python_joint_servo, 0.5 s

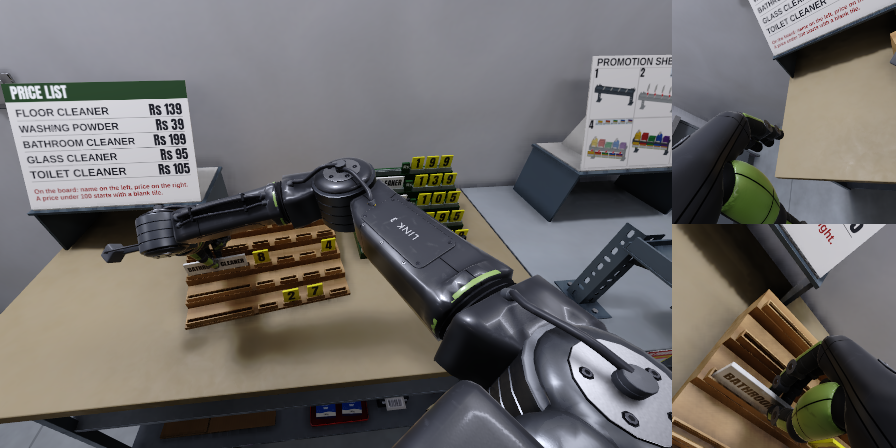R joints 89 11 -102 74 51 -85 88, 610 -73 94, 0 -17 -98, 93 -36 6, 2, tips 15 36 125, 24 53 126, 7 54 126, -10 41 66, -22 39 59. L joints 96 63 -60 115 79 -98 48, 450 277 335, 0 0 -100, -100 0 0, 96, tips 15 12 123, 21 -106 124, 4 -106 125, -13 -107 122, -28 -104 102. Torso joints 411. Base. Head -36 40. Camera 92 -48 569, 62 -45 -64, -59 -81 0
right.servo_j([1.561, 0.195, -1.780, 1.290, 0.896, -1.476, 1.529])
right.gripper.move(0.002)
right.move_thumb(0.015, 0.036, 0.125)
right.move_index(0.024, 0.053, 0.126)
right.move_middle(0.007, 0.054, 0.126)
right.move_ring(-0.010, 0.041, 0.066)
right.move_little(-0.022, 0.039, 0.059)
left.servo_j([1.684, 1.097, -1.045, 2.013, 1.376, -1.708, 0.840])
left.gripper.move(0.096)
left.move_thumb(0.015, 0.012, 0.123)
left.move_index(0.021, -0.106, 0.124)
left.move_middle(0.004, -0.106, 0.125)
left.move_ring(-0.013, -0.107, 0.122)
left.move_little(-0.028, -0.104, 0.102)
torso.move(0.411)
base.move(0.000, 0.000, 0.000)
head.move(-0.625, 0.698)

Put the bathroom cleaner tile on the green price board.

right.servo_j([1.593, 0.205, -1.755, 1.304, 0.917, -1.504, 1.503])
right.gripper.move(0.000)
right.move_thumb(0.016, 0.049, 0.121)
right.move_index(0.023, 0.051, 0.124)
right.move_middle(0.005, 0.049, 0.123)
right.move_ring(-0.010, 0.041, 0.061)
right.move_little(-0.020, 0.039, 0.056)
left.servo_j([1.684, 1.098, -1.044, 2.014, 1.377, -1.708, 0.840])
